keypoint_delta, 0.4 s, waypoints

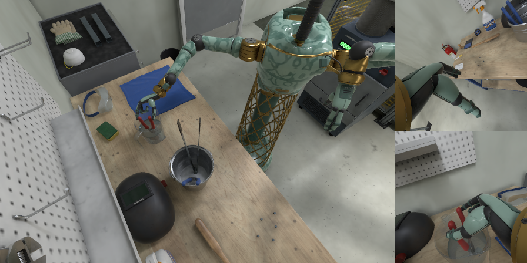R -247 740 519, -5 48 -87, -100 -1 5, 37, tips 13 6 105, 13 75 106, 5 37 55. L 405 568 394, 0 100 0, 24 0 97, 81, tips 13 10 103, 18 -89 104, 3 -89 105. Camera 906, -2 86 51, 100 3 0

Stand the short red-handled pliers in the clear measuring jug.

R494447549511501499488501500t500491499i500508499m500499505 L501499502
